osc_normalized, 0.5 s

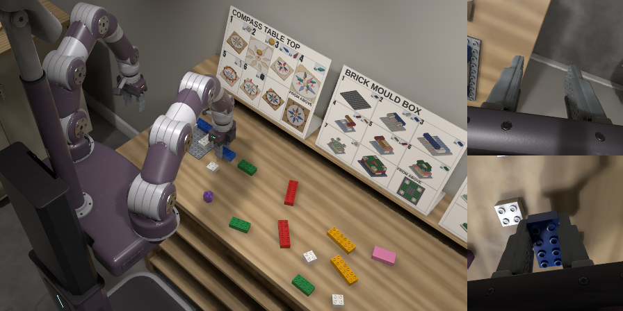R 497 -17 65, 0 -1 -100, 99 12 0, 31. L 394 322 131, 0 -1 -100, -19 98 0, 48. Base. Camera -405 -883 1448, 49 44 -75, 69 -73 2

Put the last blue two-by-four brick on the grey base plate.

[-0.105, 0.647, -0.014, 0.004, -0.007, -0.112, 1.00, 0.000, 0.002, -0.001, 0.000, 0.000, 0.000, -0.03, 0.000, 0.000, 0.000]
